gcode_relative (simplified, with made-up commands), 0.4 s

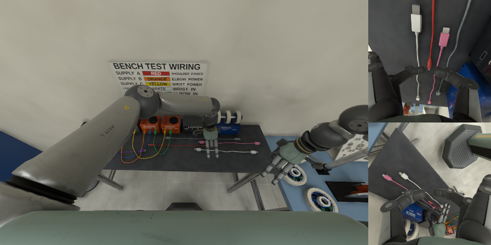R 347 -400 165, 5 16 -99, -80 59 6, 15, tips 0 -17 129, 23 103 129, 0 15 130, -23 103 129. L 508 -164 44, -5 -17 -98, 100 -2 -5, 15, tips 0 17 129, 23 -101 131, 0 -15 130, -23 -103 129. Base. Head 0 51. Camera 131 -3 708, 63 0 -78, 0 -100 0

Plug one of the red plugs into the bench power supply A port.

T1 G91 G1 X0.0 Y0.0 Z0.0 A0.0 B0.0 C0.0 S14.7
T2 G91 G1 X-1.9 Y-1.9 Z-25.6 A0.0 B0.0 C0.0 S15.2
